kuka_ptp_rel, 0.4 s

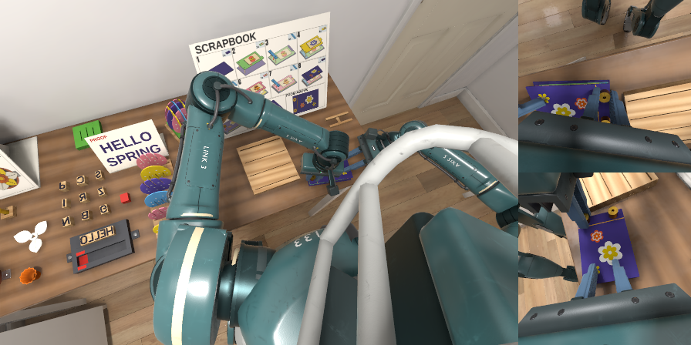R joints 62 50 -76 98 -72 67 109, 417 -127 895, -19 60 -78, 95 31 1, 28. L joints 96 8 -113 103 -89 67 96, 359 -25 891, 0 0 -100, -3 100 0, 18. Torso joints 416. Base. Camera 74 141 1596, 37 1 -93, 12 -99 4

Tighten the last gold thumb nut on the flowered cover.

L: PTP_REL {A1 -0.41, A2 0.30, A3 0.31, A4 -0.06, A5 -0.44, A6 0.09, A7 -46.09}
L: GRIP(8.6)
